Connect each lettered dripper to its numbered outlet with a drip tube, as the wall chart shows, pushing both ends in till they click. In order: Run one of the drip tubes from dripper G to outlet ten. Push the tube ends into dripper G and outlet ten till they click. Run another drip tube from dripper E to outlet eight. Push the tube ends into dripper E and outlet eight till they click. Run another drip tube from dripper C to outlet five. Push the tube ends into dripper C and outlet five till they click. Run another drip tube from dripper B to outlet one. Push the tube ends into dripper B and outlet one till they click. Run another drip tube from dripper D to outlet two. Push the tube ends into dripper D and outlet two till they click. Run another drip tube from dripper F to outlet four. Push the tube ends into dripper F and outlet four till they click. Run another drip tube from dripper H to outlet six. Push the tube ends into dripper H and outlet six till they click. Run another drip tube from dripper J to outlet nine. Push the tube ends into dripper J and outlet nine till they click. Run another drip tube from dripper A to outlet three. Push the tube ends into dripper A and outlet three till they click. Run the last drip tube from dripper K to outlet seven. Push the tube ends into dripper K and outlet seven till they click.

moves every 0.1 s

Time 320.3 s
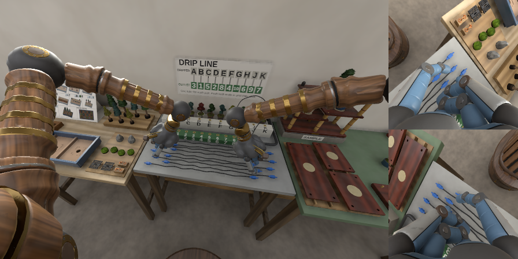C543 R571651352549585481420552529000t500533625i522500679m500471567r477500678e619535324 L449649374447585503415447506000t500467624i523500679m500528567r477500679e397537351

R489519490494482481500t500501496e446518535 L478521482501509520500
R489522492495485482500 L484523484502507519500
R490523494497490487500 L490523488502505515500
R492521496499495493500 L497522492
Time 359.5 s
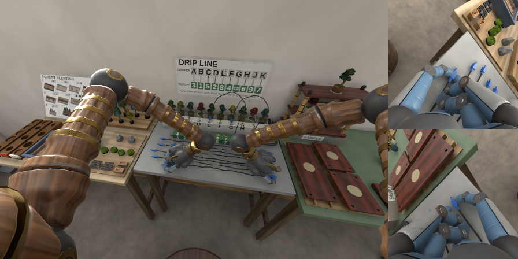C543 R596667350569571489430570510000t500533625i523500678m500472567r478501678e620549327 L461670368429570504430428506000t500468623i514500676m500528567r486500676e430556364

R490490497501498500500t500501495r499499500
R488492497501498499500t500501496
R489493497501498499500
R493495498t500502498
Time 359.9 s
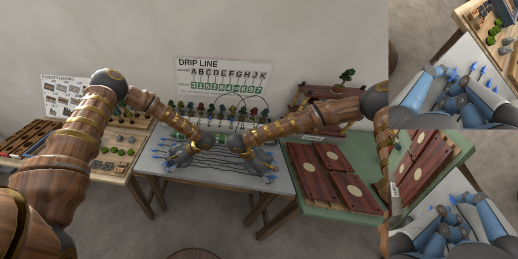C543 R592664349570571492430571509000t500532624i523500678m500472567r477500679e618548328 L461670368429570504430429506000t500468624i515500676m500528567r486500676e430556364

hold
hold
hold
R505502500
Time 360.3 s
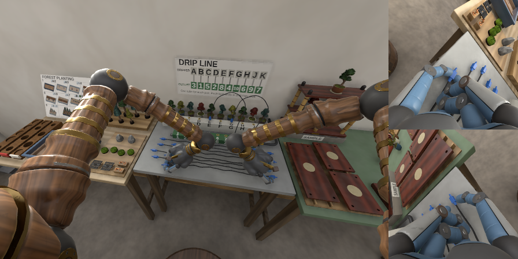C543 R592664349570571492430571509000t500533625i523500678m500472567r477500679e617547328 L461670368429570504430429506000t500468624i514500676m500528567r486500676e430556364

R514508502500501500500t500501496
R516511503t500501495
R509511501500501500500t500501496
R502508499
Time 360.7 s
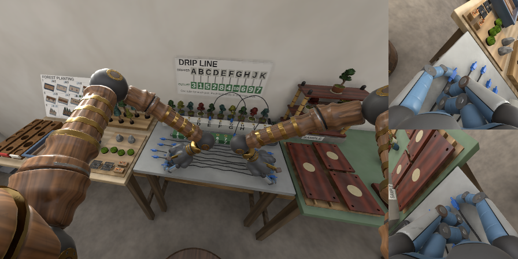C543 R596669350570571490430571509000t500533624i523500678m500472567r477500679e620550327 L461670368429570504430429506000t500468623i515500676m500528567r486500676e430556364

R499506499t500502498
R499503500
R499501499
hold
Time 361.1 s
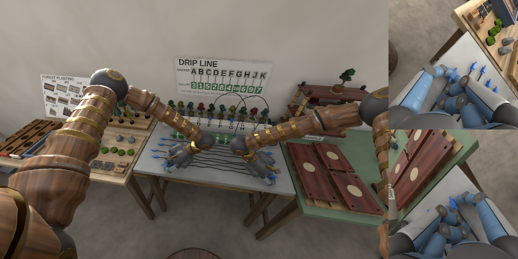C543 R596670350570571491430571510000t500533625i522500678m500472567r478500679e620552328 L461670368429570504430429506000t500468624i515500676m500528567r486500676e430556364

Ri499500501r500500501
Rt500501496
Rt500501495r501501501
Rt500501496i500501501
Ri490501496r508501497
